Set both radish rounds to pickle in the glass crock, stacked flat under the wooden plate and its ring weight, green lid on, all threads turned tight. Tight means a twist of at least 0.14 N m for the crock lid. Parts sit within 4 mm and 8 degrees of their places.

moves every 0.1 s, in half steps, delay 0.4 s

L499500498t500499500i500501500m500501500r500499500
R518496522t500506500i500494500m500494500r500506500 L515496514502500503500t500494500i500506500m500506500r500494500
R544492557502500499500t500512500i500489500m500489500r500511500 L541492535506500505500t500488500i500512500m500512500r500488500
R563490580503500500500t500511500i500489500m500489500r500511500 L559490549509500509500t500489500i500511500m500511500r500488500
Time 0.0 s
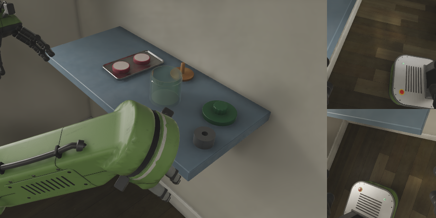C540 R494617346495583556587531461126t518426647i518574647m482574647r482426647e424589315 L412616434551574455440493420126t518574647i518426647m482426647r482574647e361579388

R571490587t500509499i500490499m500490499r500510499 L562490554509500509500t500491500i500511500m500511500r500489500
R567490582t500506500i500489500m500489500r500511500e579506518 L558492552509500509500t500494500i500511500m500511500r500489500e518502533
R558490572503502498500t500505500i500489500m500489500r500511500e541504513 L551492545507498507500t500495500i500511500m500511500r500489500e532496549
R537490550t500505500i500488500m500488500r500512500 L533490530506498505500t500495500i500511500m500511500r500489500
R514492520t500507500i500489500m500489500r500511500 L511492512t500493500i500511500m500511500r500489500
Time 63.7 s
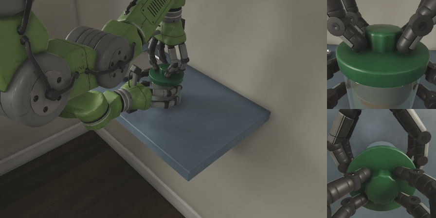C540 R508620441500600501440500580027t518480647i518522647m482522647r482475646e474575374 L506635440567519572573500432090t519553647i518448647m482449646r482552647e393596403

R499504498502604499500i500500499r500505500
R499504498500604500500t500502499i500498499r500501499e499490498
R499504498500604500500t500509497i500488496m500490497r500510496
R500502497502600499500t500515494i500477491m500480493r500519492
R500502497502582499500t500519492i500472488m500474490r500525489
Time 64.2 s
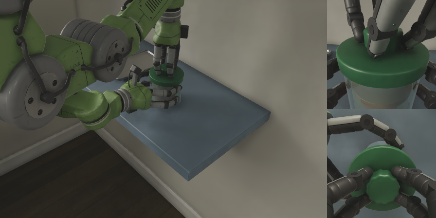C540 R508621441501600501531499595023t518482647i518520647m482523646r482480647e473571373 L506635440567519572573500432090t519553647i518448647m482449646r482552647e393596403

R500502497502558499500
R499500496500544500500
R499500496500534500500i500475489
R499500496500518500500
hold
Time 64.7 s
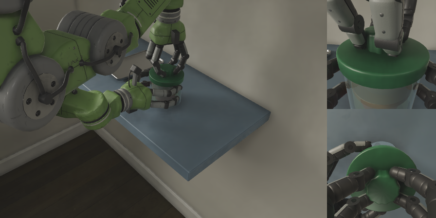C540 R508621442501600501592499539016t519485646i518518646m482520645r482483645e473567373 L507635440567519572573500432090t519553647i518448647m482449646r482552647e393596403

hold
R499500496500520500500
R499500496500536500500
R499500496499540498500e501500502
R498500497499538498500
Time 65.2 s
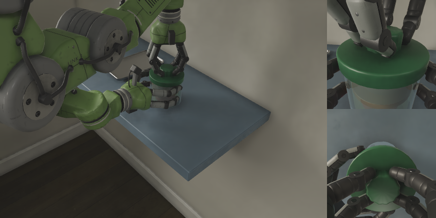C540 R508621442501600501598499520016t519486646i518518646m482520645r482483645e473566373 L507635439568519571573500431090t519553647i518448647m482449646r482552647e392596403

R498500497500536500500
R500500497500532500500
R499500498500522500500m500475489r500520491
hold
R498500497
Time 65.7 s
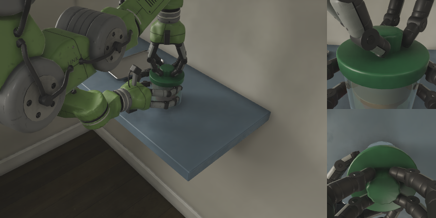C540 R508621442502600500600498492016t518486646i518517646m482521646r482485645e473565373 L507635439569519570572500430089t519553647i518448647m482449647r482552646e392596403

hold
Rt499511495i500481492m500480492r500516493 Lt500487500i500520499m500520499r500480500
Rt500504499i500493498m500493498r500506498 Lt500496500i500507500m500507500r500493500
Rt500499500i500501500m500501500r500499500 Lt500501500i500499500m500499500r500501500
Rt500499500i500501500m500501500r500499500 Lt500501500i500498500m500498500
Rt500498500i500501500m500501500r500499500 Lt500501500i500498500m500498500r500501500
Rt500497500i500502500m500501500r500499500 Lt500501500i500497500m500498500r500501500
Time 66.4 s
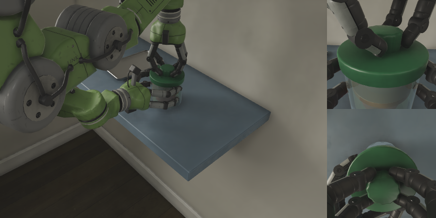C540 R508621442502600500598498483015t519486645i518517646m482521646r482485645e473564373 L507635439569519569571500429090t518554646i518448647m482449647r482552646e391596403

Rt500492500i500506500m500505500r500494500 Lt500504501i500494500m500494500r500504501
Rt499484500i500513500m500512500r500486500 Lt500509500i500489500m500489500r500510501
Rt499482501i500517500m500516500r500482501 Lt500511500i500486500m500485500r500515500
Rt499484501i500516500m500515500r500482501 Li500489500m500488500r500510500
Rt500490500i500507500m500505500r500486500 Lt500506500
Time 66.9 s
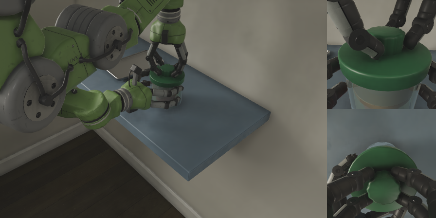C540 R508621442502600500598499480021t519483646i518520646m482525646r482482646e473564373 L507634440568519571573500431097t518558646i518445647m482446647r482557646e392596403

Rt500497500i500499500m500497500r500493501 Lt500502500
Rt500503500i500496500r500500501
Rm500495500r500503501 Lt500499500
R497498500t500501500m500499500r500501501 L494498495
R499484498t500506499i500490499m500490499r500510499 L478494476
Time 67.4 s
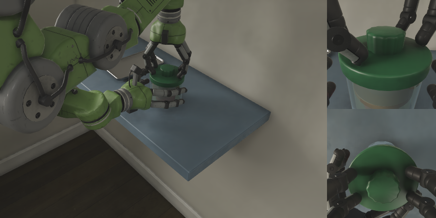C540 R508621441501600500598499479060t518462646i518537646m482540646r482464645e473564373 L507635440567519572573500432126t518571646i518430647m482430647r482571646e393596403

R499468498504500499500t500513498i500481496m500481496r500519496 L459488455
R495450493509500496500t500518496i500475493m500475494r500525493 L447482445
R491442487513498491500t500496501i500508501m500506501r500493501 L446482443
R487444482517498486500i500516504r500485504e475518457 L451484447e483496504
R486454476523500484500 L458488454
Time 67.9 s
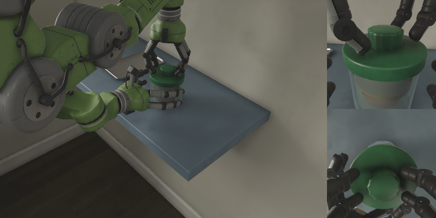C540 R508619441501600500598499479045t518468646i518529646m482531646r482470646e473563373 L504634436567519572573500432125t518571646i518430647m482429647r482571647e391596403

R485466471525500483500m500506501 L473492472
R485476469525500483500
R485486471521500485500
R487492478518500487500
R492496486509500491500
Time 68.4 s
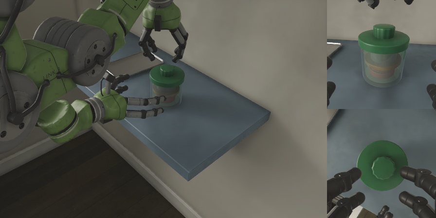C540 R506606438512598517597491479049t518467646i518532647m482532646r482469647e467566362 L491630423567519571573500431125t518571646i518430647m482429647r482571647e381594404

R497500495502500496500
hold
hold
hold
hold
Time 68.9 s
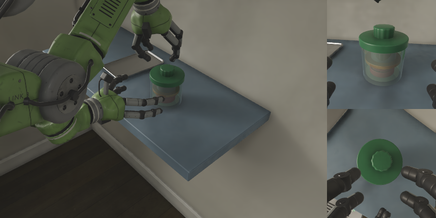C540 R504602432523592532596484477050t518467646i518533647m482533646r482468647e459572347 L491630423567519572573500432125t518571646i518430647m482429647r482571647e381594405

hold
hold
hold
hold
hold
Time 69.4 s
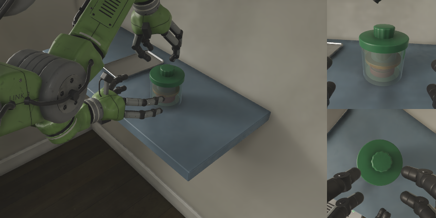C540 R504603433523592532596484477050t518467646i518533647m482533646r482468647e459572347 L491630423567519572573500432125t518571646i518430647m482429647r482571647e381594405

hold
hold
hold
hold
hold
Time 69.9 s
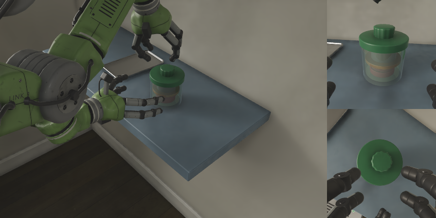C540 R504603433523592532596484477050t518467646i518533647m482533646r482468647e459572347 L491630423567519572573500432125t518571646i518430647m482429647r482571647e381594405

done
